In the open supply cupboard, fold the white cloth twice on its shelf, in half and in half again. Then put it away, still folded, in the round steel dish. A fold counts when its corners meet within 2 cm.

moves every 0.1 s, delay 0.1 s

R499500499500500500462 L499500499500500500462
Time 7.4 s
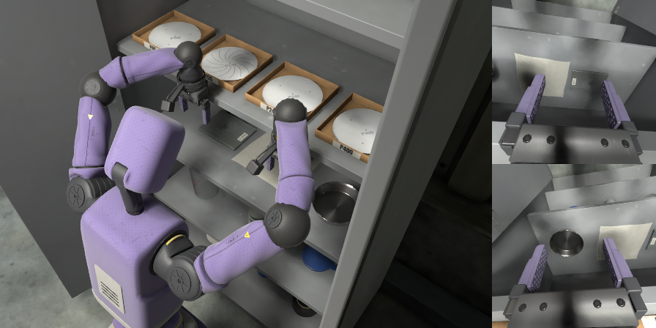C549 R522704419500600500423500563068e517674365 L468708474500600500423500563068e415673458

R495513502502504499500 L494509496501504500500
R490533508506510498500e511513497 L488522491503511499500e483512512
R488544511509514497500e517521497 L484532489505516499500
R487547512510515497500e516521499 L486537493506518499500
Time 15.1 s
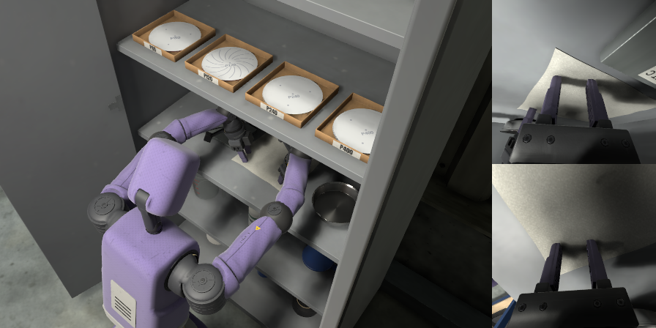C549 R532779478485595529589500546030e518736412 L502779502531595491528500596030e442735472

R491502487 L490502487
R489502485 L488502485
R488502485 L487502485e484495506
R488502484 L487502484
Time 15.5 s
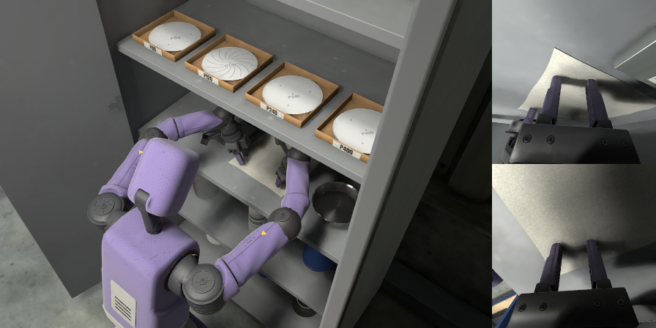C549 R529779475485595529589500546030e523735405 L499779498531595492528499596030e434733475

R487502484 L486502482
R486502483e508497486 L485502481
R486502482e507496487 L484502481
R485502480e507497486 L483502480
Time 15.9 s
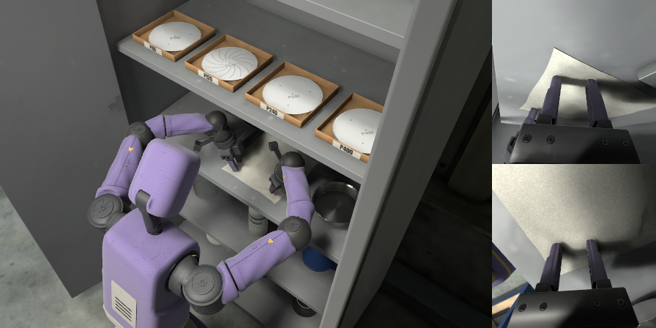C549 R524779469485594529589500546030e528734398 L494779492532595492528499596030e425730477

R484502479 L482502478
R484502479 L482502478
R485501482 L484501480
R491495488 L490495487
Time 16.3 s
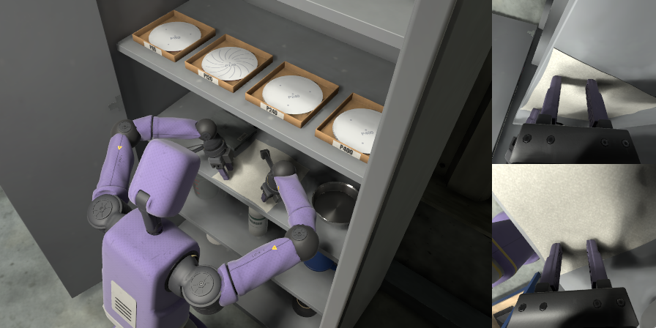C549 R517779460485594529589500546030e532732390 L487779483532595492528499596030e416729478

R497488495499499500500 L496488496500501501500
R503485501498494499500 L502485504501506502500
R508486505496489497500 L506486509502511504500
R511489507495487497500 L509489512502513506500e529495497
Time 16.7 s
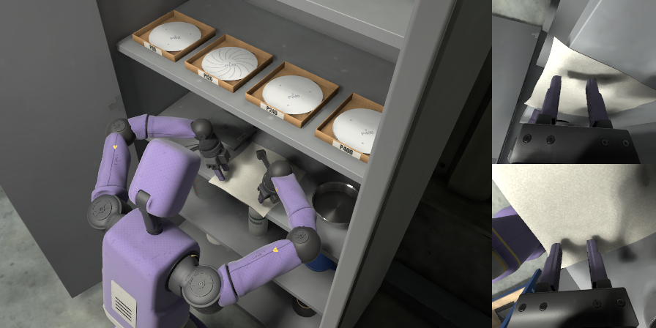C549 R516775458485595527587500549030e532730390 L485775481530595491532499595030e415727477

R512491508496487497500 L510491514502513505500
R514495509496487496500 L511494516503513505500
R515498510496487496500 L512498518503513505500
R518500511496487496500 L513500520504512504500
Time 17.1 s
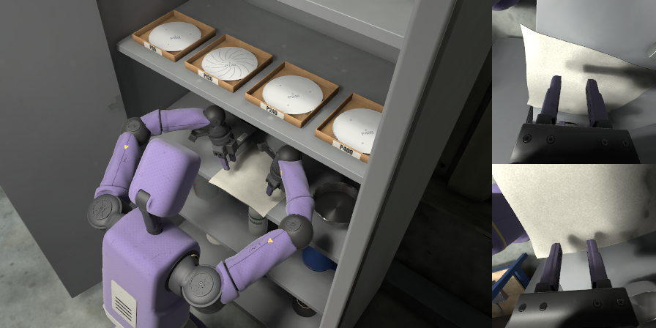C549 R522771463485597517575500566030e527729398 L489771488519597489550500587030e426726476

R518500510497488495500 L513500520504511504500
R510500505 L508500512503507502500
R502500500500498498500
L498499498501500500500
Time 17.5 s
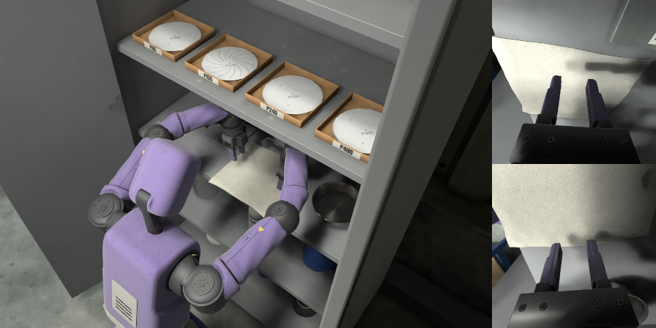C549 R529771467487599510564500577030e521730407 L495771496512599490563500578030e440728472

R499500497500500500500
hold
hold
R497505498 L497506497
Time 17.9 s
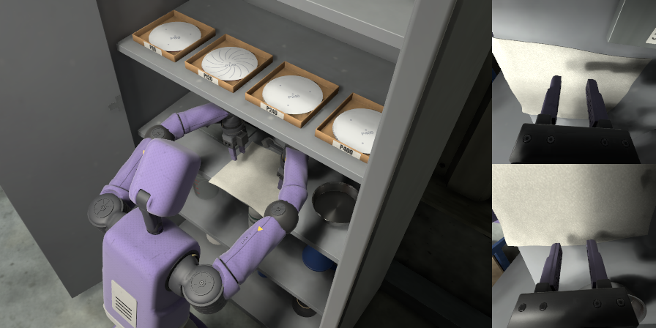C549 R529771467488599510563500577030e520730408 L495771496512599490563500577030e441728471

R497511497 L496511497
R497513497 L496513497
R498512497 L496513497
R498512497 L496512497
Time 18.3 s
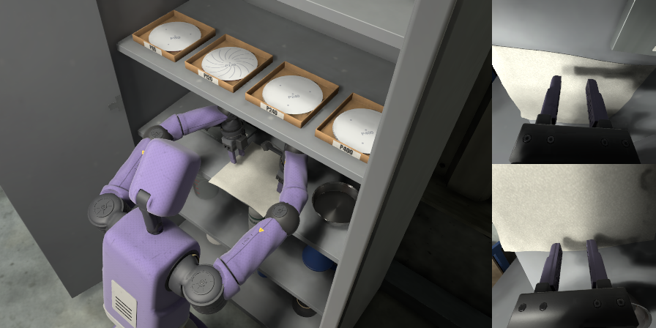C549 R529775467488599510563500577030e521732407 L495775496512599490563500578030e439730473

R497512497 L496511497
R497507498 L497507497
hold
hold
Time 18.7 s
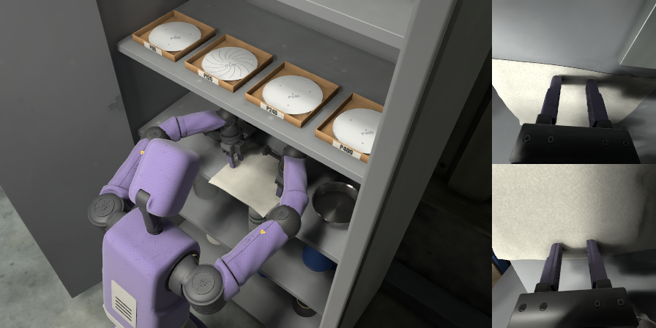C549 R528779467488599510564500577030e522734407 L494780496512599491563499578030e437732474

hold
R499502498500500500490 L499502499500500500490
R499503498500500500490 L499502499500500500490
R499503498500500500490 L499502499500500500490
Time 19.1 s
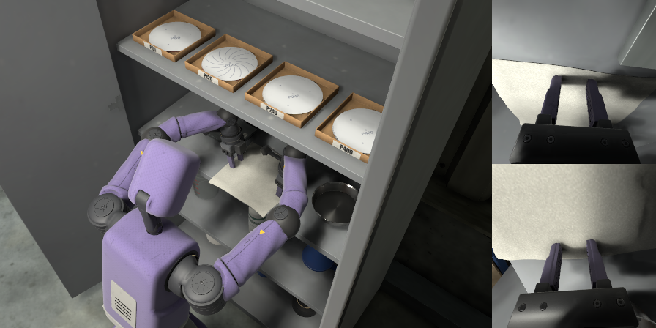C549 R528779467488599510564500577028e522734407 L494780496512599491563500578027e437732474

R499503498500500500490 L499502499500501500490
R499503499500500500490 L499502498500501500490
R499503499500500500492 L499502498500500500490
R499503498500500500495 L499502499500500500495
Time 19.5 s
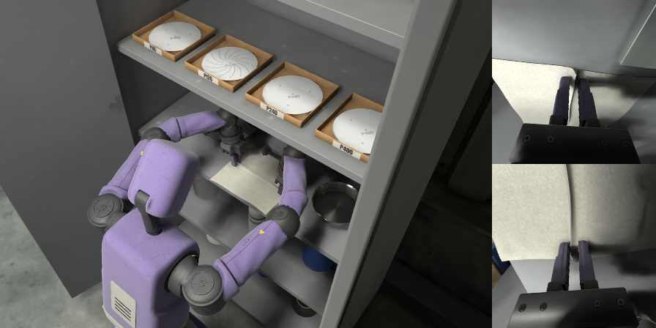C549 R528779467488599510564500577007e522734407 L494780496512599490564500577011e438732474

R499503498 L499502499500500500495
hold
hold
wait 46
R500495499502501498500 L499495499503499499500
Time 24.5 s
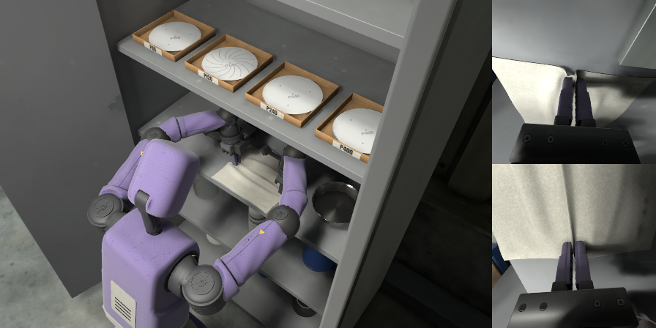C549 R528779467488599510564500577003e522734407 L494780496513599490563500577004e438732474

R501481501506501495500 L501481501507499495500
R502470502510502492500 L502470503510498492500e487481499
R503469502512503490500 L502469503512497491500
R504474504513502490500 L503473504512497490500
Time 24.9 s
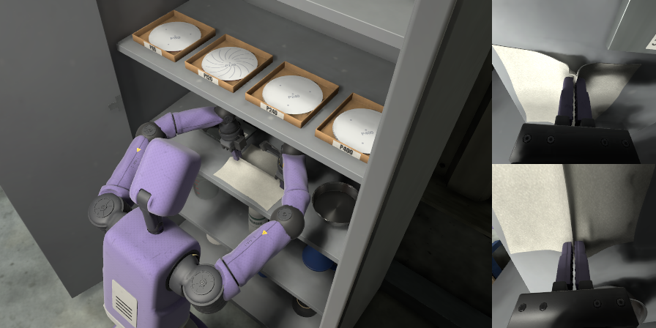C549 R529773469495598519565489576003e524730403 L495773497519598500562488578003e433727474

R505478506513502490500 L505478506512498489500
R506481506512503489500 L506481508513498489500
R507483506512503488500 L506482508513497489500
R507485507512502489500 L506484507512497489500
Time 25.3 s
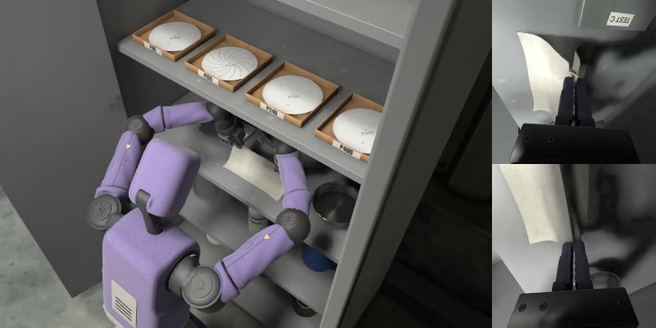C549 R532762471512592537564464568003e526724397 L497762500535592519555464576003e426722474

R508486508512502489500e499493497 L506486508512497489500
R508487508512502488500e499494498 L506487509512497489500
R508488507512502488500 L506489509512497489500
R508490508512502488500 L507490508513497489500e498498499
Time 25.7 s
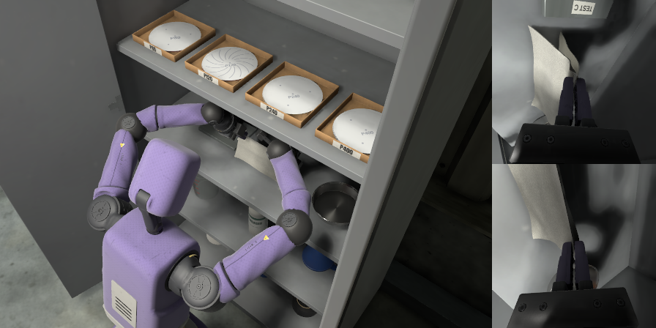C549 R536756475529580552557442558003e526721394 L500756504548580537543442569003e422720474

R508491508512502488500 L507491509513497489500
R506493505509502491500 L505493506509498491500
R502497502505501496500 L501496502504499496500
L499499500
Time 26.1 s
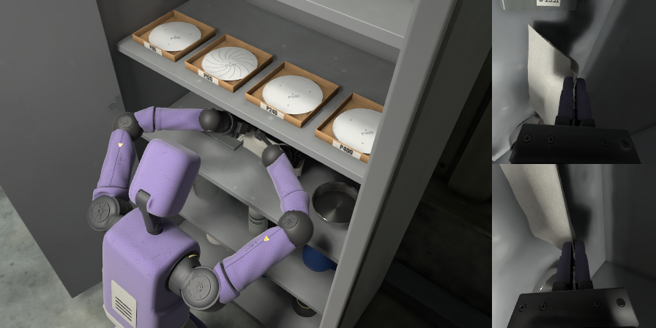C549 R539752479543565563548425545003e527720393 L504752508558564551530425559003e420719474

R500500498
hold
R499500498
R494505492 L494505493
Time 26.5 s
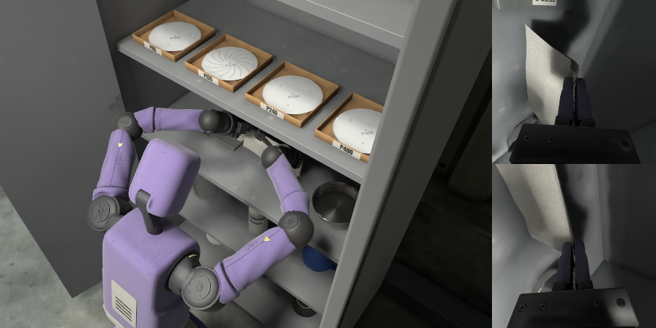C549 R539752479543564564547424544003e527721393 L504752508558563552529425559003e420719474

R488513484 L487513484
R485517480 L484517480
R484519479 L484519480
R484520480498500501500 L484520480499500501500
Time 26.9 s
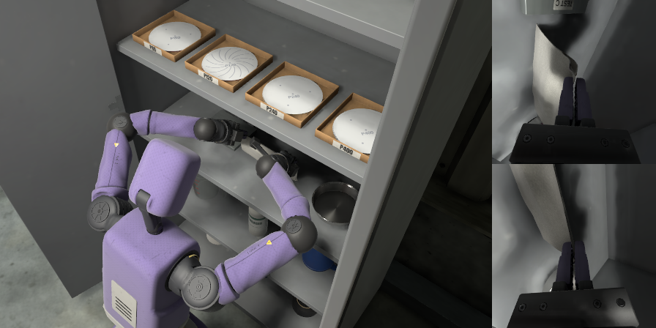C549 R535757474544563564547423544003e529722389 L500756503558563552529424559003e416720475

R485520480497500502500 L484520480498500502500
R485520480496500503500 L484520481496500503500e494503501
R485520481495500504500 L485520481495501504500
R486519482494500505500e501502499 L485519482495502505500
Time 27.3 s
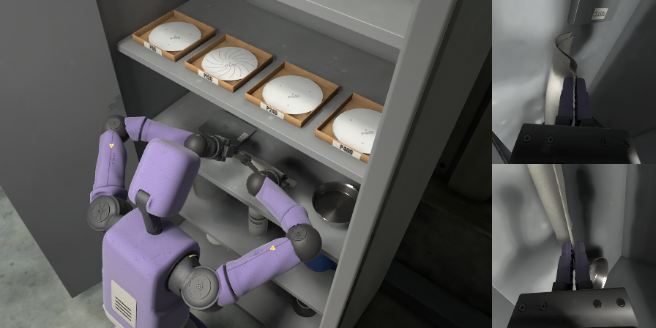C549 R528766466542566562548426547003e531724386 L493765495557565550531427561003e411722476

R486518482494499505500 L485518482494502506500
R487515483493499505500 L486517483493501506500
R489514484493499505500 L488515485493501506500
R492509489495499504500 L492509490495501504500
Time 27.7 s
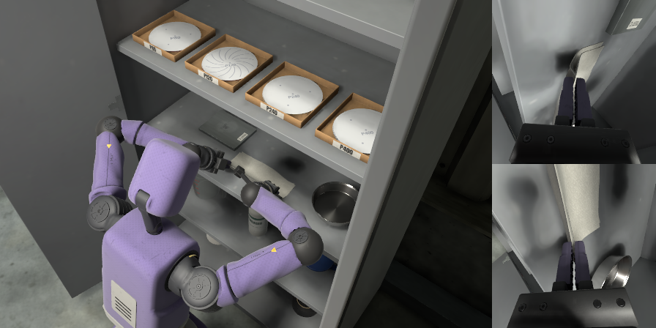C549 R522774459536575556553434553003e532725384 L487773487553573542538435566003e408724476

L496503495
hold
R500500499
R500500499500500500527 L500499499500500500527
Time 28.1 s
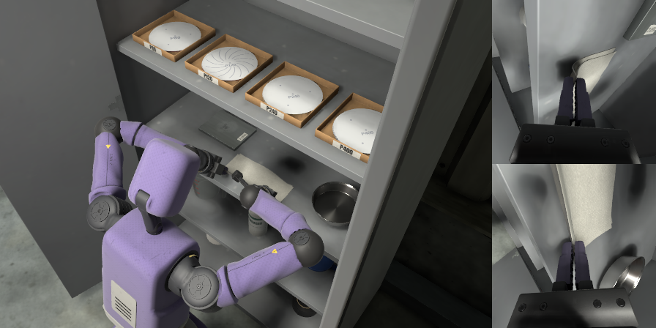C549 R520776456532578553555439557003e532726384 L485776485551577539540439568003e407725476

R500499498
R499497498 L499498499
R497494496 L496494497
R496491493 L493490494
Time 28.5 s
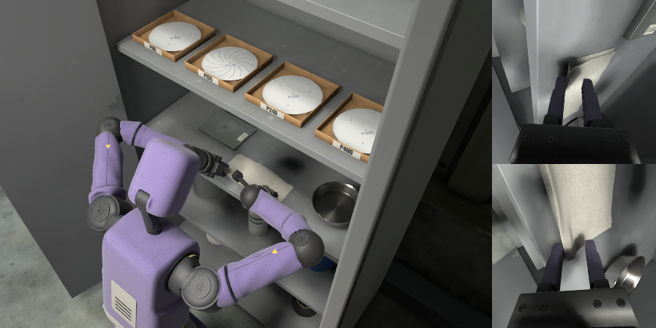C549 R520775456532578553555439557030e532725384 L485775485551577538540439568027e407724476

R495489491 L492489493
R495488491500501500500 L492489493
R495487498499508505500 L491489497499499501500
R495487506499518511500 L489489502496498502500
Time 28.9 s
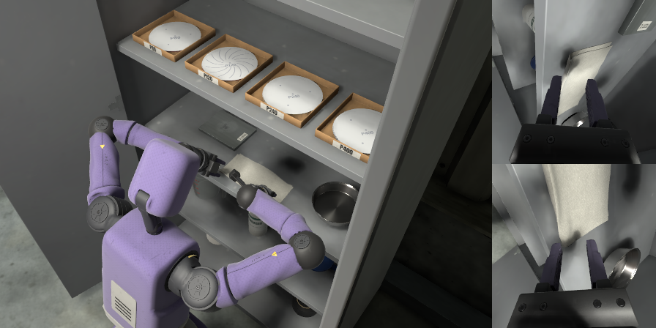C549 R518771453533579552557439555030e532723381 L481771482551577539540439568030e403723475

R495490511499524514500 L487490505495497503500
R494494514498526515500e487494527 L486491506495496503500
R494497516497526514500 L486492508495496502500
R494498517498526514500 L486493509495496502500
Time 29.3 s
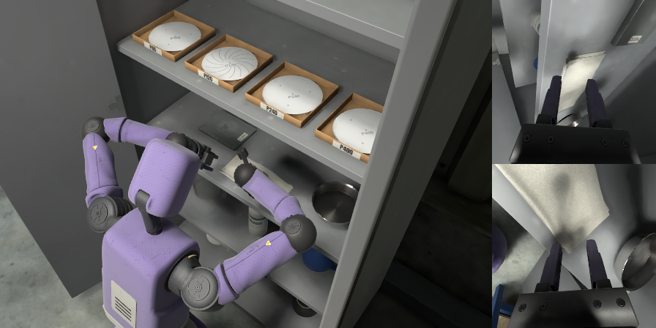C549 R516767458532587538584456531030e528720390 L475766485546582535539446575030e399722474

R494499518499526514500 L487495509495495502500e494499498
R495500518500526514500 L487496509494495501500e494500498
R496500518501527513500 L487496510494495501500
R496501519500527512500 L487496510495495500500
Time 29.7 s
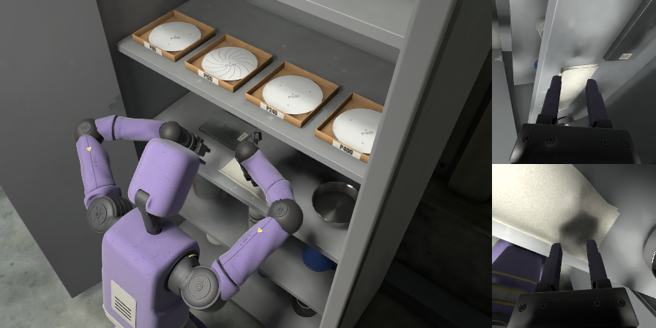C549 R513767467524594524597477493030e522721401 L469765490542586530535454582030e394723472

R496502519499527512500 L488497510495495499500
R496504518498527512500 L488497510495495499500
R497505515497523510500 L489498509496495499500
R498504512497518508500 L492499507497496499500
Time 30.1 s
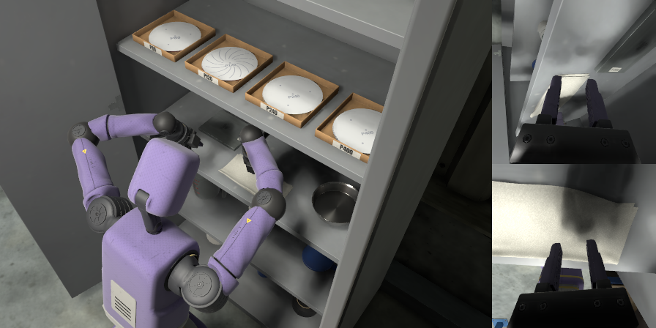C549 R512768476514598513589494455030e513724412 L464763495541587527528461588030e390725472

R499504510497516507500 L493499506497496499500
R499503506498513506500 L494499504498497500500
L497499502499499500500
R500501497500501500500
